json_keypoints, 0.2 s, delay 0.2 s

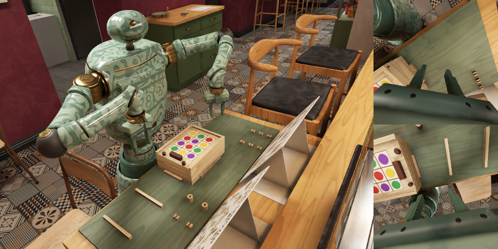R 344 -228 201, 0 0 -100, 0 -100 0, 60. L 399 225 134, 0 0 -100, 71 71 0, 46. Base. Camera 1014 -724 813, -55 63 -55, 78 62 -7
{"right": {"points": [343.1, -228.2, 321.2, 343.6, -188.6, 201.1, 343.6, -268.1, 201.2]}, "left": {"points": [398.7, 225.3, 253.8, 422.2, 248.8, 133.9, 375.7, 202.2, 133.7]}, "base": [0.0, 0.0, 0.000]}

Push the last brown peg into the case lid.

{"done": true}
